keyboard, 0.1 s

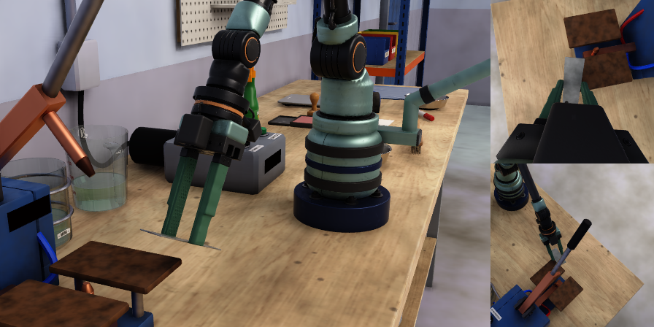R -73 276 636, -27 88 -39, -78 4 63, 35. Camera 401, 0 29 96, 100 0 0

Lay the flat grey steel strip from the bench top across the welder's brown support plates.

> a20 r4 s9 k1 j2 x34
